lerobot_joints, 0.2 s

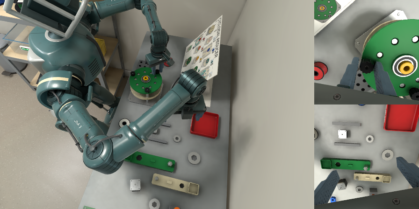R joints 118 56 -97 90 -74 106 -53, 464 -322 263, -1 0 -100, 100 -2 -1, 110. L joints 97 19 -91 101 97 -90 -165, 408 17 129, 0 0 -100, -92 -39 0, 30. Torso joints 373. Base. Camera 330 -622 883, 7 50 -86, 100 -8 3
{"right_j1.pos": 117.9, "right_j2.pos": 55.6, "right_j3.pos": -97.3, "right_j4.pos": 90.2, "right_j5.pos": -74.0, "right_j6.pos": 106.0, "right_j7.pos": -52.8, "right_grip.pos": 100, "left_j1.pos": 97.5, "left_j2.pos": 19.1, "left_j3.pos": -91.3, "left_j4.pos": 101.2, "left_j5.pos": 97.2, "left_j6.pos": -89.8, "left_j7.pos": -164.9, "left_grip.pos": 28, "t1.pos": 372.6, "forward.pos": 0.0, "left.pos": 0.0, "turn_left.pos": 0.0}

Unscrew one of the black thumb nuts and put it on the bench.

{"right_j1.pos": 117.9, "right_j2.pos": 55.6, "right_j3.pos": -97.3, "right_j4.pos": 90.2, "right_j5.pos": -74.0, "right_j6.pos": 106.0, "right_j7.pos": -52.8, "right_grip.pos": 100, "left_j1.pos": 97.4, "left_j2.pos": 19.1, "left_j3.pos": -91.3, "left_j4.pos": 101.2, "left_j5.pos": 97.2, "left_j6.pos": -89.8, "left_j7.pos": -164.8, "left_grip.pos": 18, "t1.pos": 372.6, "forward.pos": -0.1, "left.pos": -0.1, "turn_left.pos": 0.0}
